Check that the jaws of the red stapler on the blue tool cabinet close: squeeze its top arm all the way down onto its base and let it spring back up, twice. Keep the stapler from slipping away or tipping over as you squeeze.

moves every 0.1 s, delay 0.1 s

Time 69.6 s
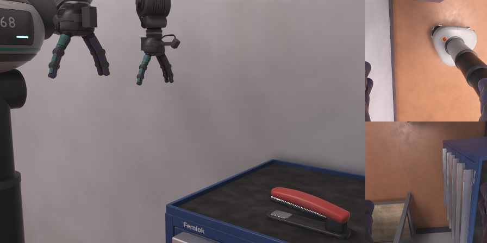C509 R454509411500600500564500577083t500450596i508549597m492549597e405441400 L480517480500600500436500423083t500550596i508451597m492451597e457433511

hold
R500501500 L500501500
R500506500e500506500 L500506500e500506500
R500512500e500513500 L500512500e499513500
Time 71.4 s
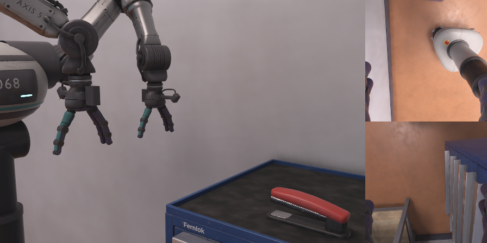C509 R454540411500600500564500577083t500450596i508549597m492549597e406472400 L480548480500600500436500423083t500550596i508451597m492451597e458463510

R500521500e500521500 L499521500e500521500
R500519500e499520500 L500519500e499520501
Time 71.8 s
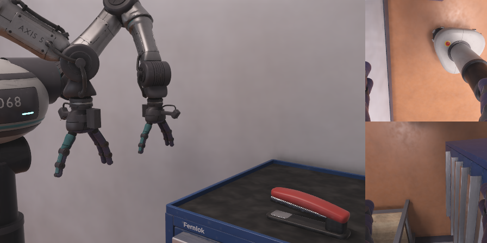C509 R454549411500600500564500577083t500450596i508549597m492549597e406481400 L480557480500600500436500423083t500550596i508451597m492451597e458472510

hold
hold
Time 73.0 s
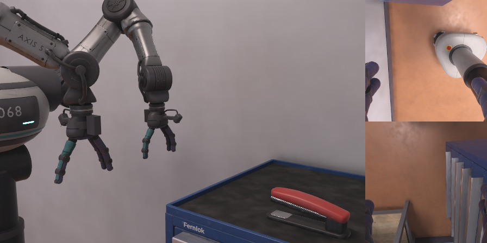C509 R454551411500600500564500577083t500450596i508549597m492549597e405484400 L482559478503600499434501424075t500544596i508457597m492457597e458476509

L514499487498504494500t500497500i500504500m500504500
L516499486498504494500i500504500m500504500
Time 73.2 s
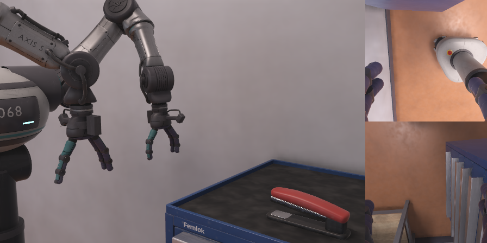C509 R454551411500600500564500577083t500450596i508549597m492549597e405484400 L485559475507600497432502426070t500541596i508460597m492460597e459476508

L518499484497505493500t500497500i500504500m500504500
L520499483497506492500t500497500i500504500m500504500
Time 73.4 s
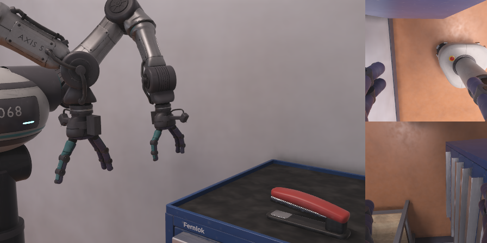C509 R454551411500600500564500577083t500450596i508549597m492549597e405484400 L488559472511599495430505428066t500540596i508462597m492462597e460476506

L521499481496506492500t500497500i500504500m500504500
L522499480496506491500t500497500i500504500m500504500e507503484
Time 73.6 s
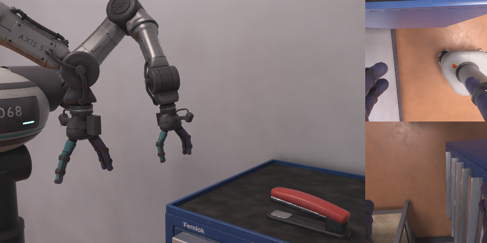C509 R454551411500600500564500577083t500450596i508549597m492549597e405484400 L493559469517598492428507431062t500538596i508464597m492464597e462477504

L524499480496506491500t500497500i500505500m500505500e507503482
L524499479497507491500t500497500e507505484
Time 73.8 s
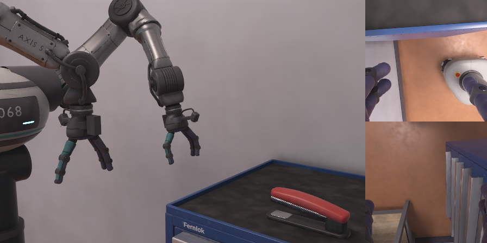C509 R454551411500600500564500577083t500450596i508549597m492549597e405484400 L498558464522597489425510434059t500537596i508466597m492466597e464478500

L524499479496507490500t500497500i500505500m500505500
L524498479496506490500t500497500i500505500m500505500
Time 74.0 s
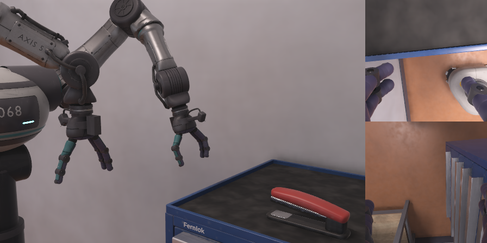C509 R454551411500600500564500577083t500450596i508549597m492549597e405484400 L503558460528595485423513438054t500535596i508469597m492469597e465479497

L524497477496507490500t500496500i500505500m500505500
L525498476496507490500t500496500i500505500m500505500
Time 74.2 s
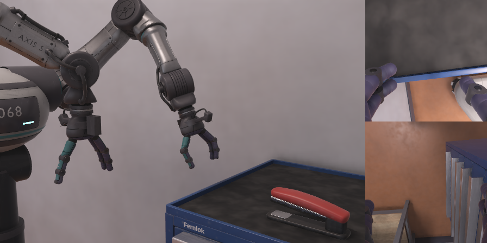C509 R454551411500600500564500577083t500450596i508549597m492549597e405484400 L508558455534592481421517441050t500533596i508472597m492472597e467480494

L525498477496507490500t500496500i500505500m500505500
L524498479496507491500t500497500i500505500m500505500
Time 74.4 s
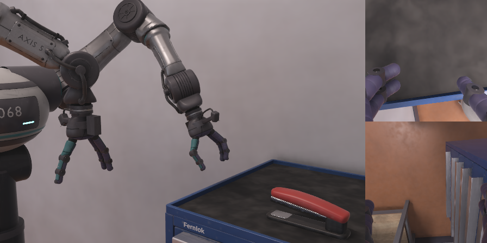C509 R454551411500600500564500577083t500450596i508549597m492549597e405484400 L514557450540589476419521445045t500531596i508474597m492474597e469483491

L524499480496506491500t500496500i500505500m500505500
L524500480496506491500t500496500i500505500m500505500
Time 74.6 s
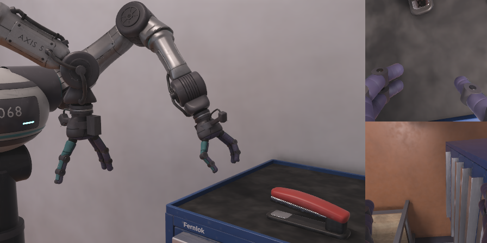C509 R454551411500600500564500577083t500450596i508549597m492549597e405484400 L519557445544585472418525449041t500529596i508477597m492477597e471485488

L523499481496506491500t500495500i500505500m500505500e506512485
L521499482497506491500t500495500i500505500m500505500e506512486
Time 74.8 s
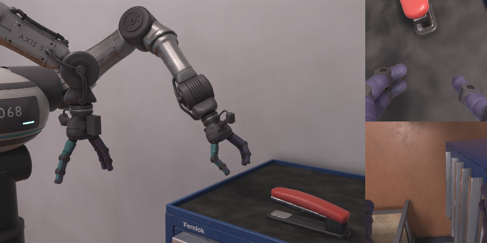C509 R454551411500600500564500577083t500450596i508549597m492549597e405484400 L524557441548581467418529452036t500527596i508480597m492480597e473488486

L519498482497506491500t500495500i500506500m500506500
L518499484497505492500t500495500i500506500m500506500
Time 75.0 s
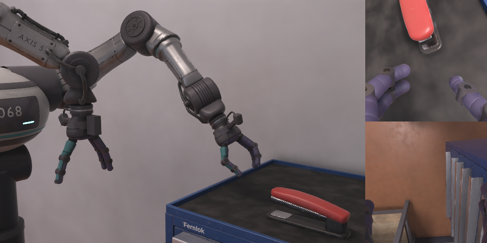C509 R454551411500600500564500577083t500450596i508549597m492549597e405484400 L529557437552577463418534454030t500524596i508482597m492482597e474491483

R500500500 L517499485497505493500t500495500i500506500m500506500
L516499486497505494500t500494500i500506500m500506500
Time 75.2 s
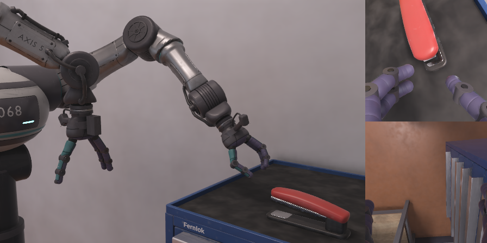C509 R454551411500600500564500577083t500450596i508549597m492549597e405484400 L533557433555573459418538457024t500521596i508486597m492486597e475494481

L514499487498504495500t500494500i500506500m500506500
L512499489498503495500t500494500i500506500m500506500
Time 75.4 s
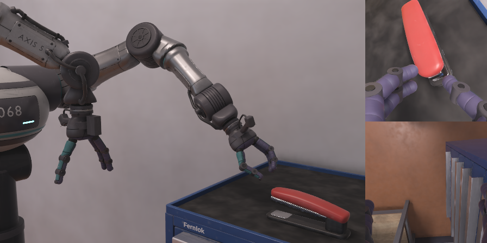C509 R454551411500600500564500577083t500450596i508549597m492549597e405484400 L537556430556570456418540459018t500518596i508489597m492489597e477498481

L510499491498503496500t500494500i500506500m500506500
L507499493499502497500t500494500i500506500m500506500
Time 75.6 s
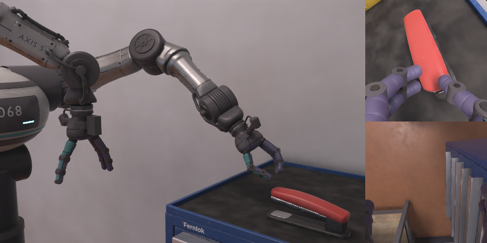C509 R454551411500600500564500577083t500450596i508549597m492549597e405484400 L539556427558567454419543460011t500515596i508492597m492492597e478501480

L505500497499501498500t500494500i500505500m500505500
L503500498t500494500
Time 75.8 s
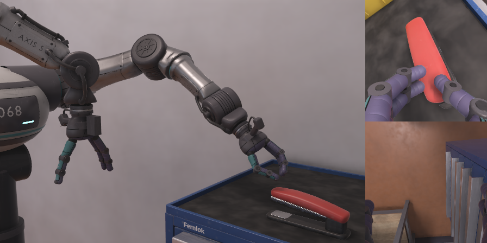C509 R454551411500600500564500577083t500450596i508549597m492549597e405484400 L541556426559565452419544461005t500511596i508495597m492495597e479504480

Lt500494499
Lt500494499
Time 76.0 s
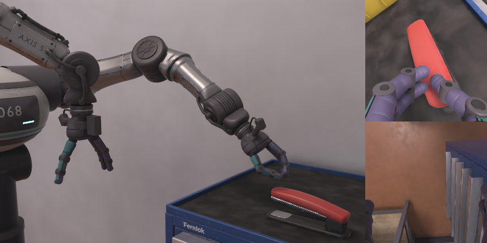C509 R454551411500600500564500577083t500450596i508549597m492549597e405484400 L542556425559564451419545462000t500508596i508498597m492498597e480505480

Lt500492496i500507497m500507497
Lt500482488i500515490m500515490
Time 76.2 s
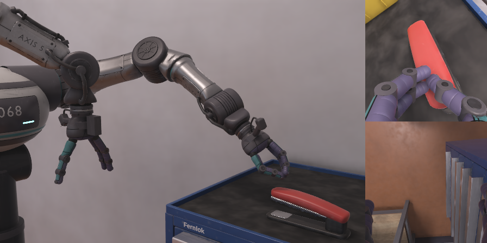C509 R454551411500600500564500577083t500450596i508549597m492549597e405484400 L542556425559564451419545462000t500505596i508498597m492498597e480505480

L499501500t500479485i500518488m500518488
L500503500t500486491i500512493m500512493
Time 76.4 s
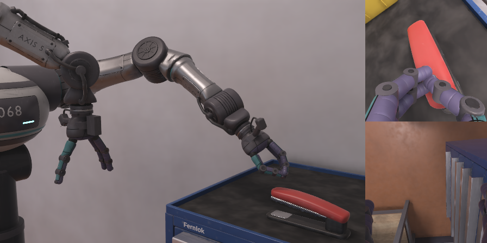C509 R454551411500600500564500577083t500450596i508549597m492549597e405484400 L542556425559564451419545462000t500502595i508500596m492500596e480505480

L501506499t500499500i500501500m500501500
L501507500t500508505i500494504m500494504
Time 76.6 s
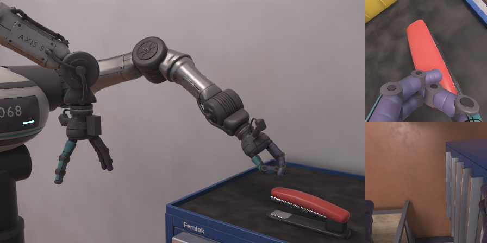C509 R454551411500600500564500577083t500450596i508549597m492549597e405484400 L542557425559564451419545462000t500494590i508508592m492508592e480506480

L500506500i500494503m500494503
L500506500t500507504i500493503m500493503
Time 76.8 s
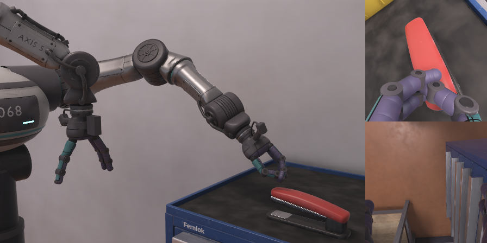C509 R454551411500600500564500577083t500450596i508549597m492549597e405484400 L542558425559564451419545462000t500496592i508505594m492505594e480507480

L500506500i500494503m500494503
L499505500
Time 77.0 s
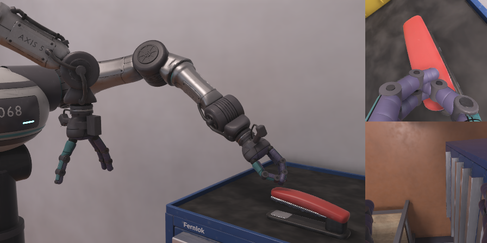C509 R454551411500600500564500577083t500450596i508549597m492549597e405484400 L542560425559564451419545462000t500497592i508504594m492504594e480508479

L499504501
L498504501t500502502i500503501m500502501
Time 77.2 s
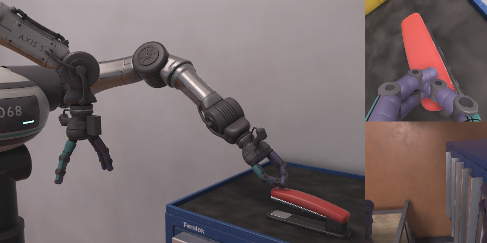C509 R454551411500600500564500577083t500450596i508549597m492549597e405484400 L542561425559565451419545462000t500497592i508503595m492503595e480508479

L499505501
L499505501i500502500
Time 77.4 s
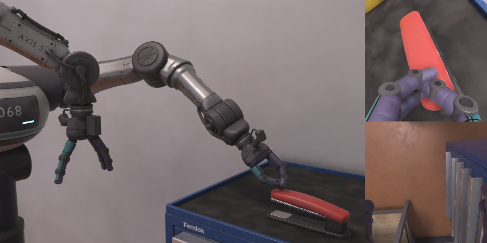C509 R454551411500600500564500577083t500450596i508549597m492549597e405484400 L542562425559564451419545462000t500496592i508504595m492503595e480508478

L499505501t500506503i500493502m500494502
L500505500i500493501
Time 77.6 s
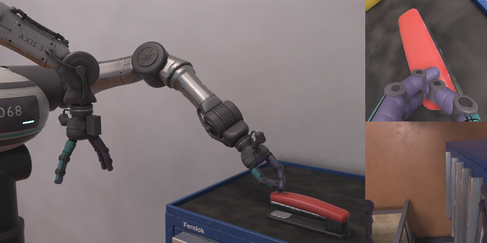C509 R454551411500600500564500577083t500450596i508549597m492549597e405484400 L542563425559564451419545462000t500497593i508505596m492505596e480508478

L500505500
L500505501
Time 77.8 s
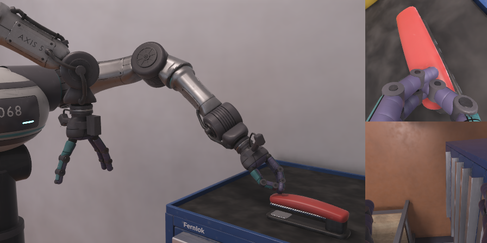C509 R454551411500600500564500577083t500450596i508549597m492549597e405484400 L542564425559564451419545462000t500497593i508504596m492504596e480508477

L499506501i500495502
L499506501
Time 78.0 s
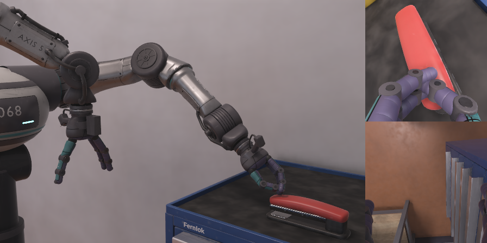C509 R454551411500600500564500577083t500450596i508549597m492549597e405484400 L542564425559564451419545462000t500496593i508503595m492503595e480508477

L500504500
hold
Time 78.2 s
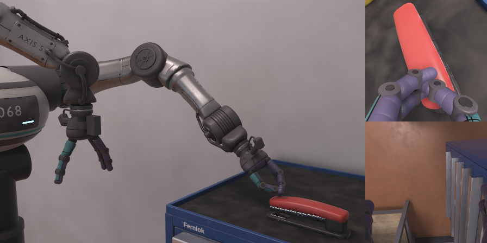C509 R454551411500600500564500577083t500450596i508549597m492549597e405484400 L541565426559564451419545462000t500496593i508503595m492503596e479508476

Lt500507503
hold
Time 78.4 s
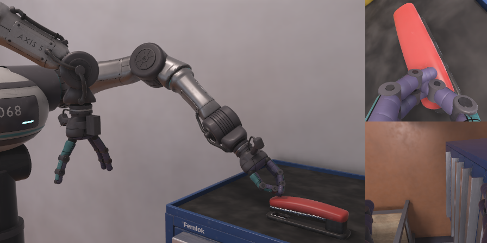C509 R454551411500600500564500577083t500450596i508549597m492549597e405484400 L541565426559564451419545461000t500496592i508503595m492503595e479508476

hold
hold
Lt500507503
hold
Li500495503m500495503
hold
Lt500507503i500494503
hold
hold
hold
Lm500494503
hold
hold
hold
Lt500507502
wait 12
L500505500i500492504m500493504
L500507500
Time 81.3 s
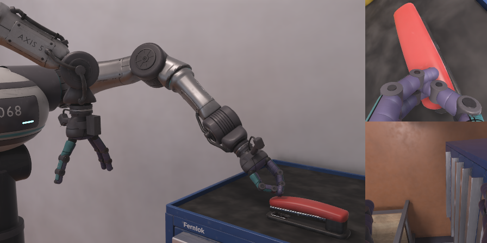C509 R454551411500600500564500577083t500450596i508549597m492549597e405484400 L542565426559564451419545461000t500497591i508504595m492503595e479508476

L500508500t500507502
L500510500
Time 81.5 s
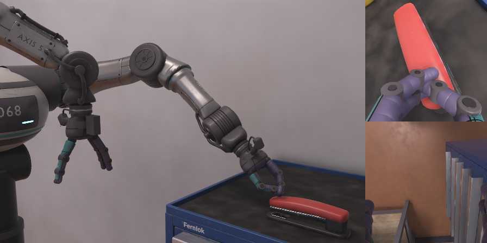C509 R454551411500600500564500577083t500450596i508549597m492549597e405484400 L541565426559564451420545461000t500497591i508504595m492503595e479508476

L500511500
Li500492504
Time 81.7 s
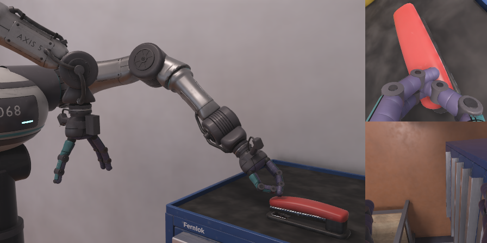C509 R454551411500600500564500577083t500450596i508549597m492549597e405484400 L541565425559564451420545461000t500498591i508505595m492502596e479508475

L501511501t500505502i500492504m500496503
Lt500504501i500493503m500498502
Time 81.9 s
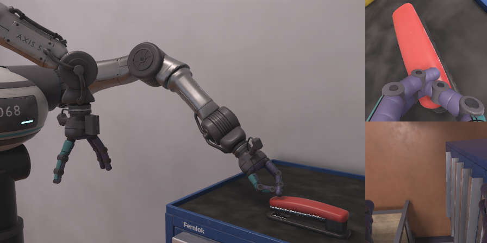C509 R453551411500600500564500577083t500450596i508549597m492549597e405484400 L541565425559564451420545461000t500498591i508505595m492501596e479508475

Lt500503501i500493503
Li500494503
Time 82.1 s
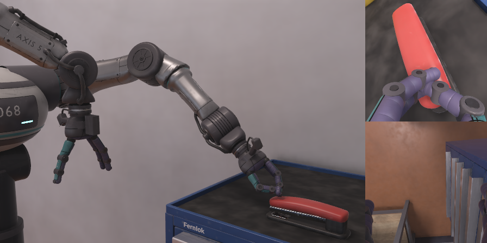C509 R454551411500600500564500577083t500450596i508549597m492549597e405484400 L541565425559563451420545461000t500498590i508506595m492500596e479508474

L502510501501500501500
L501508501t500503501
L501505500
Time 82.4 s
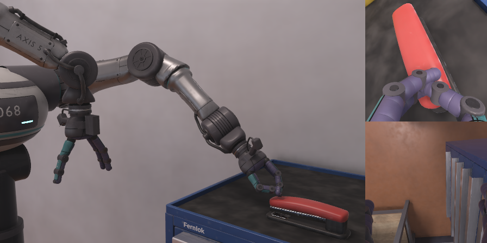C509 R454551411500600500564500577083t500450596i508549597m492549597e405484400 L541565425559563451420545462000t500498590i508506595m492501596e479508474

L501502500
L501499500
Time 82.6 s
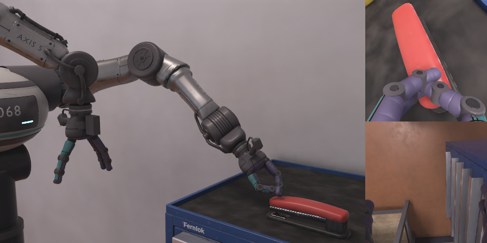C509 R454551411500600500564500577083t500450596i508549597m492549597e405484400 L541565425559564451419545462000t500498590i508506595m492501596e479508474

L502497499
L502495499
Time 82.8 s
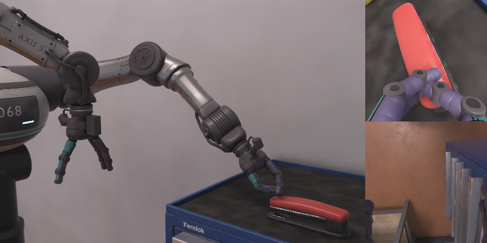C509 R454551411500600500564500577083t500450596i508549597m492549597e405484400 L541565425559564451419545462000t500499590i508506595m492502596e479508475

L502494499
L502493499
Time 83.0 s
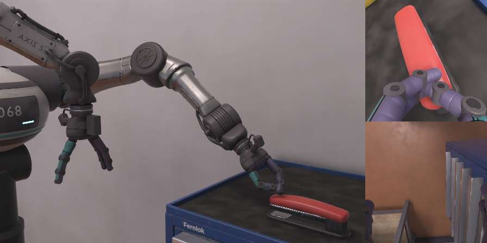C509 R454551411500600500564500577083t500450596i508549597m492549597e405484400 L541564425559564451419545462000t500499590i508506595m492502596e480508477

L502493500
L501493500
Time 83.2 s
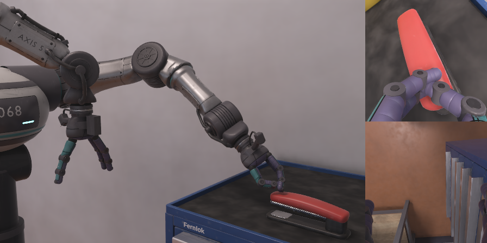C509 R454551411500600500564500577083t500450596i508549597m492549597e405484400 L542562425559564451419545462000t500499590i508506595m492502596e480508478

L500494500t500502500i500497503m500501501
L500495500
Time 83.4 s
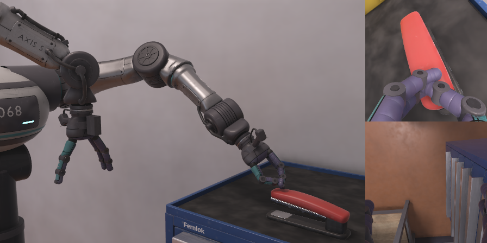C509 R454551411500600500564500577083t500450596i508549597m492549597e405484400 L542561425559564451419545462000t500499590i508506595m492501597e480508479

Lt500503500i500492504m500497501
Lt500502500i500492503
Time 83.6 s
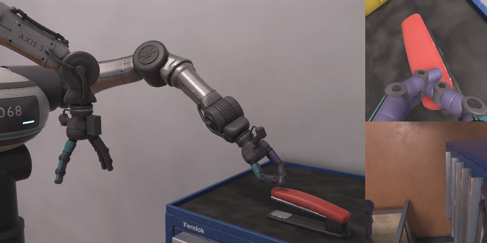C509 R454551411500600500564500577083t500450596i508549597m492549597e405484400 L542560425559564451419545462000t500500590i508508595m492503597e480507479

L500499500
hold
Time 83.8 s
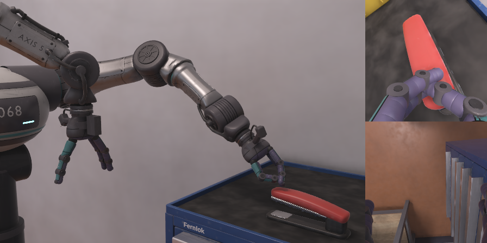C509 R454551411500600500564500577083t500450596i508549597m492549597e405484400 L542560425559564451419545462000t500500590i508508595m492503597e480507480

Li500492504
hold
